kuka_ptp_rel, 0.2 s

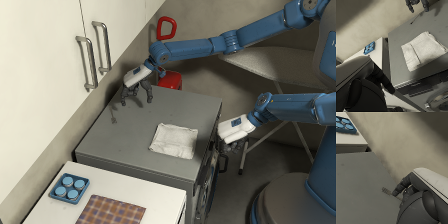R joints 26 45 -14 87 32 -70 26, 800 -566 956, -1 1 -100, 95 -30 -1, 69, tips 21 6 177, 21 130 178, 9 62 106, -14 57 94, -30 55 85. L joints 102 17 -128 117 37 -49 98, 611 -65 987, -1 1 -100, -87 50 1, 20, tips 22 -37 176, 22 -96 178, 9 -62 105, -14 -57 93, -30 -55 85. Torso joints 525. Camera 1300 740 2044, -35 -68 -64, -89 46 0

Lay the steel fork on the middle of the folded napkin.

R: PTP_REL {A1 1.09, A2 -0.29, A3 -0.41, A4 -2.41, A5 0.81, A6 1.41, A7 -2.22}
R: GRIP(55.1)
R: SET_thumb({thumb_x -0.2, thumb_y 6.4, thumb_z 0.0})
R: SET_index({index_x -0.1, index_y -7.0, index_z 0.0})
L: GRIP(20.5)
